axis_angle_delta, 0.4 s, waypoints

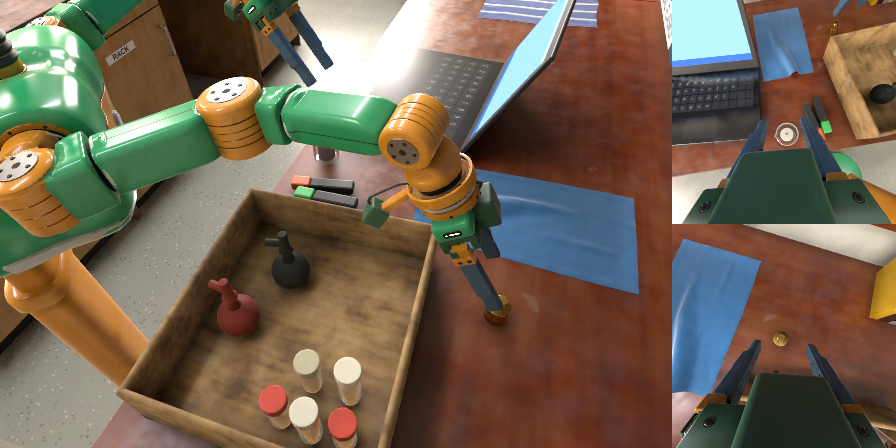R 519 -394 101, 38 -28 -88, -56 -83 2, 67. L 456 20 187, 39 -46 -80, -77 -64 0, 48. Camera 257 -608 549, 20 63 -75, 92 -38 -7

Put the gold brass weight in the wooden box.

right position: 1.1 0.0 -1.0; rotation: -0.12 -0.95 -0.29 2.3; gripper: 7.0
left position: 0.0 -0.1 0.0; rotation: -0.40 -0.90 -0.18 0.1
